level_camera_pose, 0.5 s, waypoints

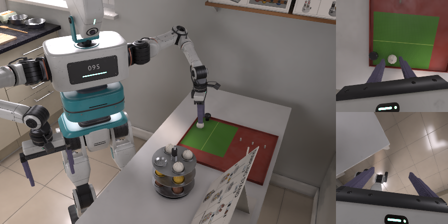R -403 819 787, 0 100 0, -89 0 -45, 128. L 189 913 1296, 10 99 -3, -24 0 -97, 51. Base. Camera 1758, 1 56 83, 100 -2 0
R399705447500600500411500455128 L547728574510599497476500403051 B500500500

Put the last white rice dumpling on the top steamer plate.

L547738574510599497476500403051
